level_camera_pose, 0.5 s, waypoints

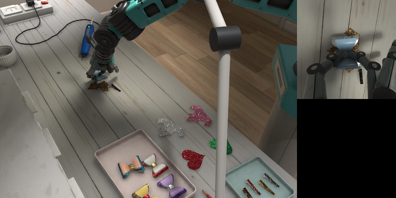R -174 623 817, -29 91 30, 72 0 69, 9, tips 0 -14 122, 19 78 115, 0 9 123, -19 72 119. Camera 668, 0 67 74, 100 -1 0
R457656454471591530572500569009t500500500i500500500m500500500r500500500

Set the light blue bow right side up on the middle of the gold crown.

R457662454471591530572500569000t500504498m500494498
